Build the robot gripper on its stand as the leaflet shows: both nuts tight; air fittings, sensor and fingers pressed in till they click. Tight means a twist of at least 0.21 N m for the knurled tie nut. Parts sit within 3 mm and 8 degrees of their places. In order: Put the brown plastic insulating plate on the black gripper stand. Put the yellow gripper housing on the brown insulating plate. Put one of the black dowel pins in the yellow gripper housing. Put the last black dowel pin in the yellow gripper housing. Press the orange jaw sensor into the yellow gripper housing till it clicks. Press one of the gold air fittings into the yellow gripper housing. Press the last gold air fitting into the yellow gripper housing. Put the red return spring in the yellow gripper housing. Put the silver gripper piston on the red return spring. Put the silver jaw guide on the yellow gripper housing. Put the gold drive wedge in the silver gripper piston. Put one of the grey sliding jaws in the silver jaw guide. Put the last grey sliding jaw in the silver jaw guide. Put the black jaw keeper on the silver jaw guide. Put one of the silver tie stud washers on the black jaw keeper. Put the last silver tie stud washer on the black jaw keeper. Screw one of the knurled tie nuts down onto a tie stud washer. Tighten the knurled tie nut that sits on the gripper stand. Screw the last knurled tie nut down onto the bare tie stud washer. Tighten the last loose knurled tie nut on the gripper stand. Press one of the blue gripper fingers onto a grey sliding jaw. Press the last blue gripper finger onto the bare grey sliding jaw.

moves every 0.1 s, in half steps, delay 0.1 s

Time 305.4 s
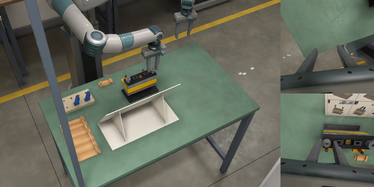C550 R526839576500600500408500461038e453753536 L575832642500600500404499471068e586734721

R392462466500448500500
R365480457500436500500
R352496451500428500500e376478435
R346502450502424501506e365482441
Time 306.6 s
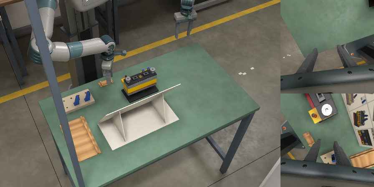C550 R463840554500600500494500400044e393746515 L575831641500600500404500471068e586734721

R362546457499432502500e365496515
R375542463499438502500e381498520
R404532470499452502500e408494517
R431522480502466501500
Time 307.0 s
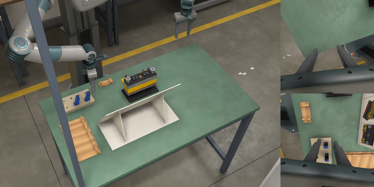C550 R440848547500600500533500406044e369745517 L575831641500600500404500471068e586734721

R462512489
R482504494500492500500
hold
hold
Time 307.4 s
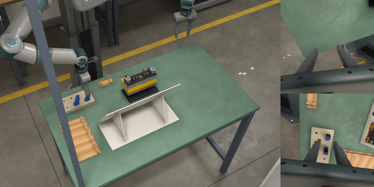C550 R432851544500600501547501412044e361744519 L575831641500600500404500471068e587734721

hold
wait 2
R501500503
hold
hold
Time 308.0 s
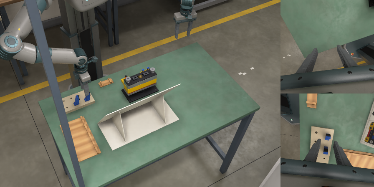C550 R431851544500600500547500412044e360744519 L575831641500600500404500471068e587734721

hold
R499498502
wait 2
R500508500
R500520500
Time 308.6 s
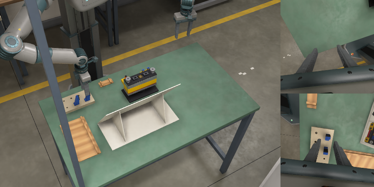C550 R432851544500600500547500412044e361744519 L575831641500600500404500471068e587734721

R499536502499498502500
R499548502
R499560502
R499564502
